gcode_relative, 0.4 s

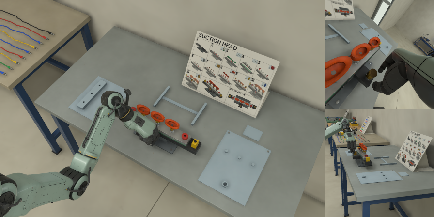R 588 232 112, 0 0 -100, 63 -78 0, 20, tips 19 29 148, 20 83 150, 8 52 90, -14 49 80. Base. Camera 359 -464 1326, 24 54 -81, 89 -45 -4

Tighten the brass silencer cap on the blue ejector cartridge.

G91 G1 X20.3 Y-7.3 Z0.8 A0.0 B0.0 C0.0 S20.1
